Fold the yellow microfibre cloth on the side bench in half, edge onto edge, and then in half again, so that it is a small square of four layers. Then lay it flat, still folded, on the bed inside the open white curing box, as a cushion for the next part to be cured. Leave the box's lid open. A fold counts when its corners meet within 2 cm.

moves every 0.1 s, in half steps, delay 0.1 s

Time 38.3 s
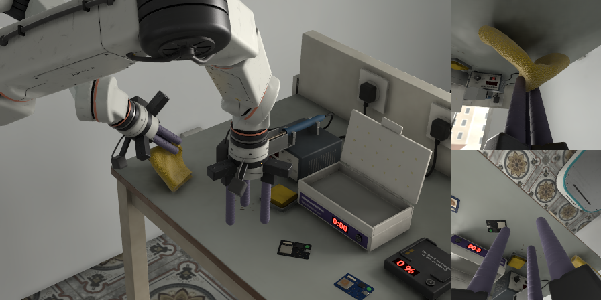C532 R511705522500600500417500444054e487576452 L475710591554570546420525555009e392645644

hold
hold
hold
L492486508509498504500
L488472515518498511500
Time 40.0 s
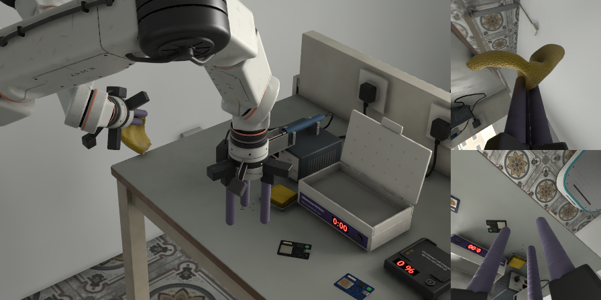C532 R511705522500600500417500444054e487576452 L453713624532552579421468553009e388641649

L533522446e545528456
L538508442e547520452
L538504440e546518450
L538502440e545514448
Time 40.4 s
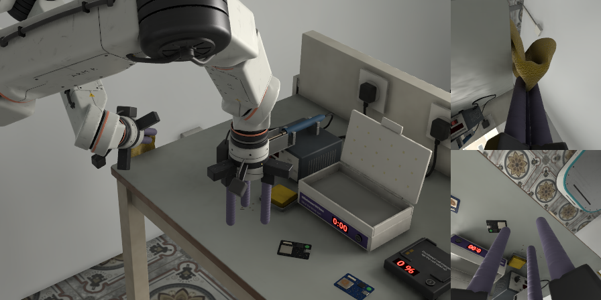C532 R511705522500600500417500444054e487576452 L461718612532552580421468552009e398646639

L536502439e541516447
L537502437e549500440
L539504438e559476433
L538502440499500498500e554466435
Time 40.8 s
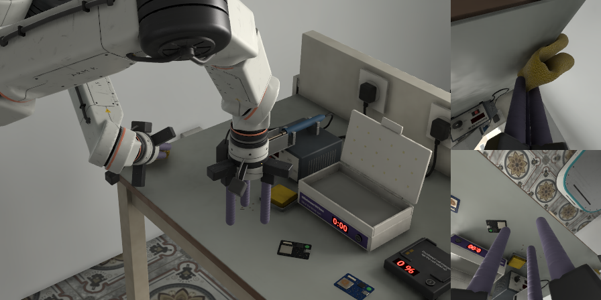C532 R511705522500600500417500444054e487576452 L470719598532552580421468552008e410645625

L533504446496500499500e537484446
L526504457496500499500e521504460
L512500476
L502498492
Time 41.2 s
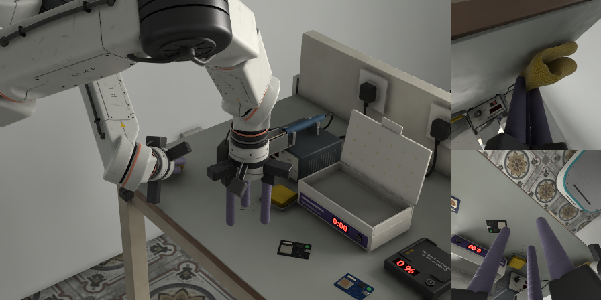C532 R511705522500600500417500444054e487576452 L477720588532552579421469552008e415643616

hold
hold
L498496499500500500517
L498494499500500500521
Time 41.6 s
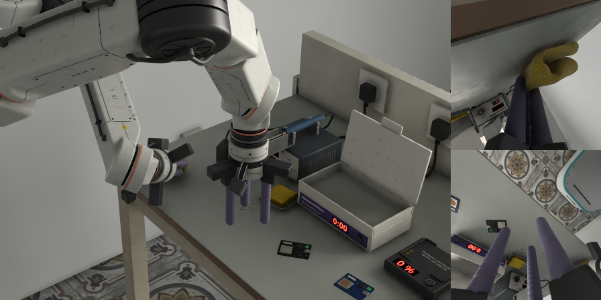C532 R511705522500600500417500444054e487576452 L477720587532553579421470553008e416643615

L499490489
L498486477e516478477
L499482471e531442461
L501480473498500499507e538412448
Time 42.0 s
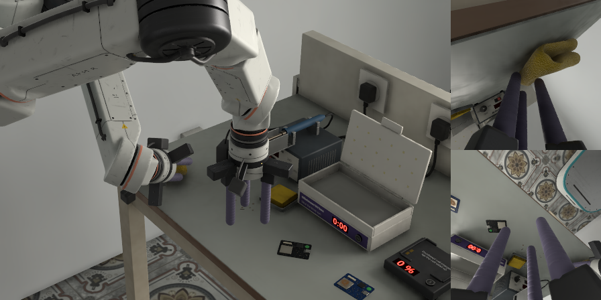C532 R511705522500600500417500444054e487576452 L478718583532552579421470553030e420636610

L505466483492498500500e521424474
R495498503 L507448496485494502503
R481498524 L498450524479496509500
R467500547e509496544 L484460552474500514500
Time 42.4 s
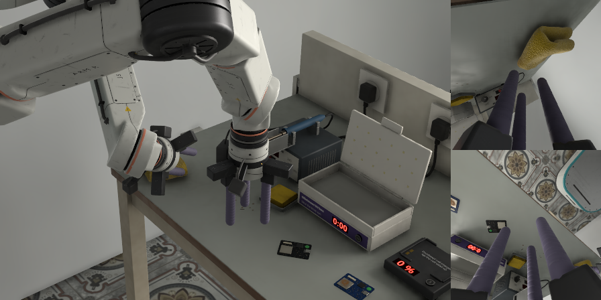C532 R510705523500600500417500444054e487575453 L479710581530559575420473554040e422624608

R454500567e510492565 L469472572473504518500e445464608
R444500581e511488584 L458484582474506520500e439438598
R439500585e509488593 L454488581474508520500e434426586
R437500585e504492594 L454490581472508522500e428428578
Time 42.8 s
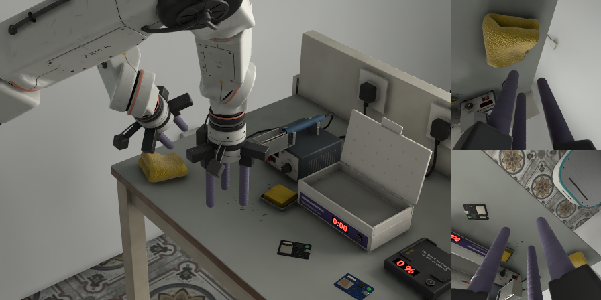C532 R498706541500600500417500444054e489571473 L471705600522578558427474563040e407610634

R439500585e501496593 L454490581471508524500e422432569
R440500588e496500594 L454490583471508524500e420440560
R438502587e490502595 L454492583474506522500e416470563
R438502587e487506592 L454490581474506522500e411504566
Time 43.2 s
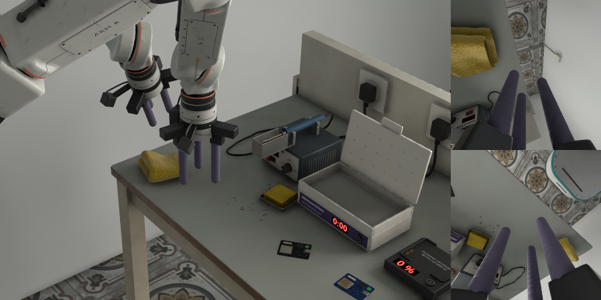C532 R485706560500600500417500444054e487570495 L461703618511591539436476573040e389597649

R440502588e483510589 L455490579474508522500e412518560
R441502586e480512586 L457492578474508520500e424520546
R444512579e480520584 L463494565479506517500e442518532
R451526570e484530578 L473494547484504514500e462516519
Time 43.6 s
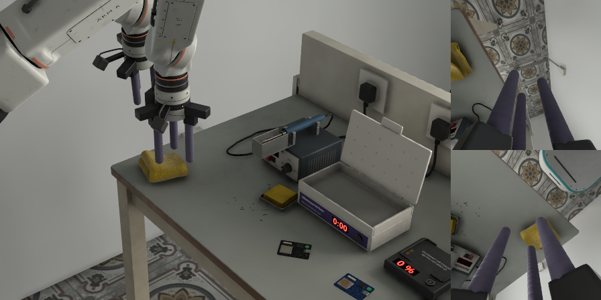C532 R472708580501600499417500444054e482571514 L452701635498598521443482580040e371601660

R462538550 L486496523492502508500
R475540531 L494498507
R488524513
R497506503
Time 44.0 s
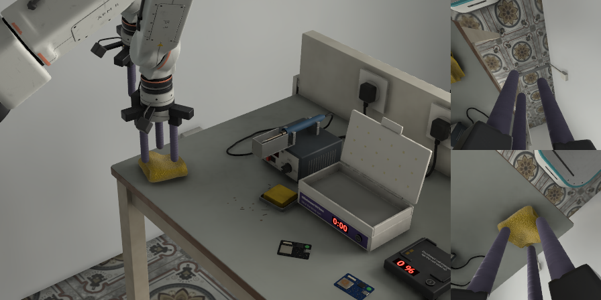C532 R466716588500600499417500444054e480576525 L450701638495599516444484582040e368602661

hold
hold
hold
hold
R501498496 L501498498
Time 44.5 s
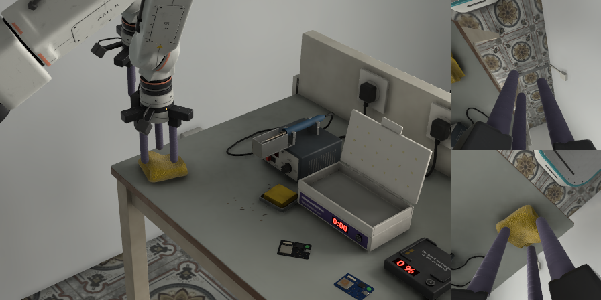C532 R466716588500600500417500444054e480577526 L450701638495598517444483581040e369601661

R503498495 L501498496
hold
hold
hold
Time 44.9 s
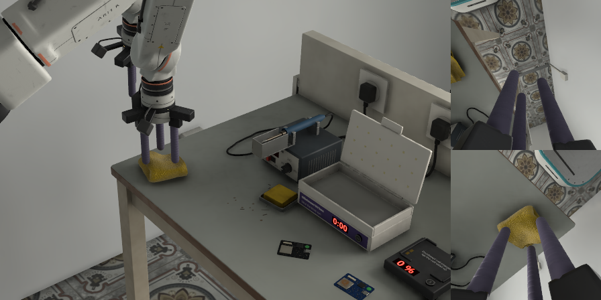C532 R467716588500600500417500444054e480577525 L451701638495598517444483581040e369601661

R496500501493504504509 L510496517494500498500
R493500504483510508519 L521496537486500496500
R494500509479514511500 L529500549483500495500
R491498510476516512524 L530500551483500494500e489534510
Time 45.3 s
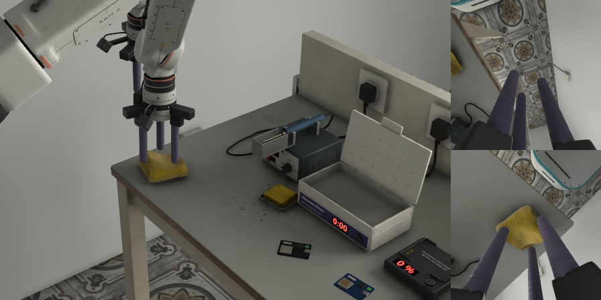C532 R466716589494599490414490450073e481582528 L455701645497600509444491583040e367604662

R490498508474516512500 L524498541485500494500e494530507
R490498508474514512507 L517496529489500495500e497520503
R490498508479512511500 L509496515e502512501
R493500504483512510500 Le504506499
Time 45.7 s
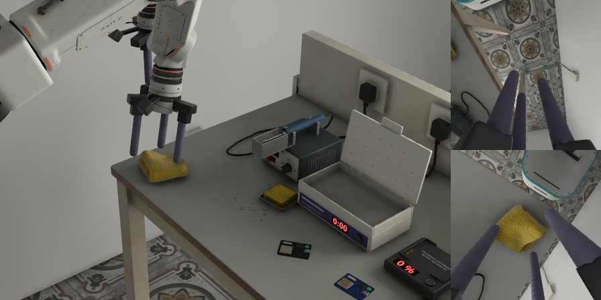C532 R464716591485595474411475462091e480588534 L459701652500600500444500583040e366608663

R496508501488508505500 L501498496500500500500
R498514499 L501496496
R501520498
R501520498500500500497
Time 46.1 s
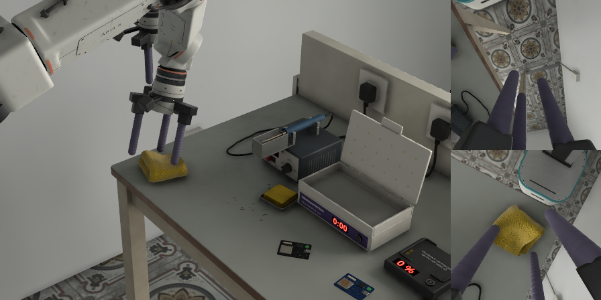C532 R463719592480593468410470468091e479594538 L459701652500600500444500583040e366608663

R501512498
R500502500500500500494
R500498500 L499498498
R500498500498500499496
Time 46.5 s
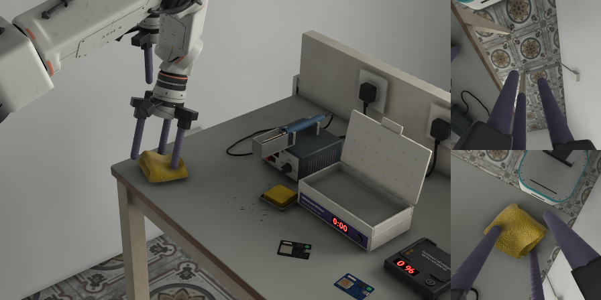C532 R463721592480593468410469468085e478596539 L459701652500600500444500583040e365608663

R500500500
R499500502499502498497
R499498502499502498500
R500498500498500499496
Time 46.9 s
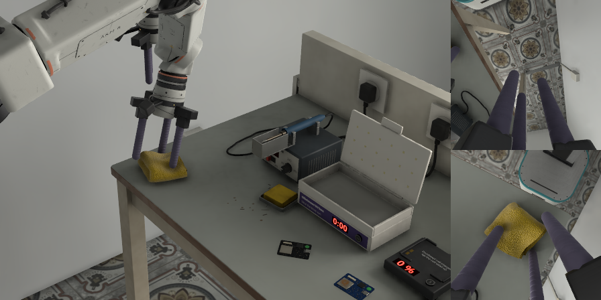C532 R463721593481592466410470469078e478596540 L459701652500600500444500583040e365608663

R500498500498500499500
R500498500
hold
hold
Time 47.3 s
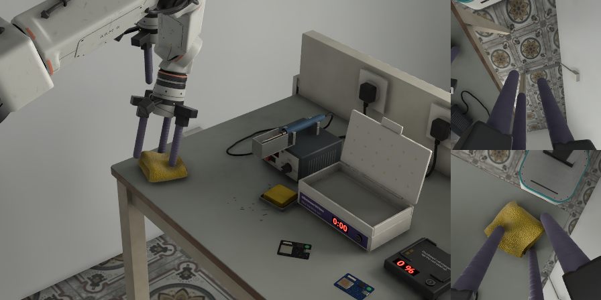C532 R463721593481592465410470470074e477597542 L459701652500600500444500583040e365608663

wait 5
R500500500498500499496
R501500502499502498500
R500500500499502498500
R501496498
R498480499 L499496496
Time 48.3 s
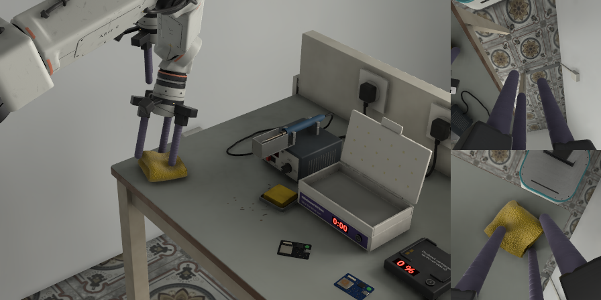C532 R464721594482592464409470471070e476597543 L459701652500600500444500583040e365608663

R498466499502500501497
R501470496507498498497
R504482493512498493496e510474478
R507490489521498489500e515466467
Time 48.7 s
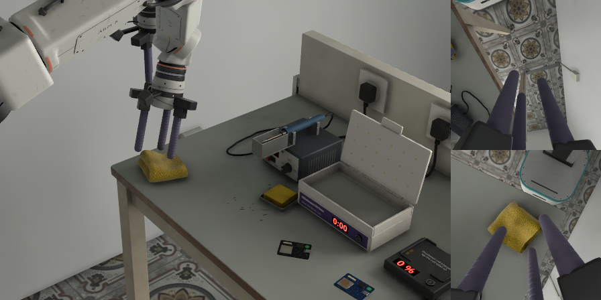C532 R464716594483593467409473469063e477591539 L459701652500600500444500583040e365608663

R508496486528496487496
R510498484531496485500
R510496486531498485497
R505496487526498486500
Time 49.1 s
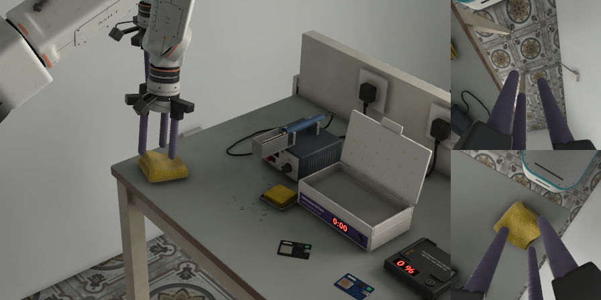C532 R466716591494599487408490463056e478579531 L459701652500600500444500583040e365608663

R504498491519498490500
R502498494511498497500
hold
hold
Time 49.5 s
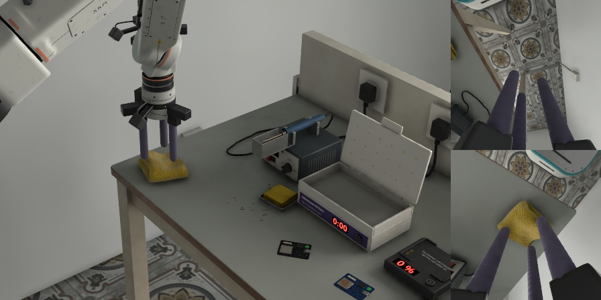C532 R467715590500600500408500461056e476575529 L459701652500600500444500583040e366608663

hold
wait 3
R498500499
hold
R499498498
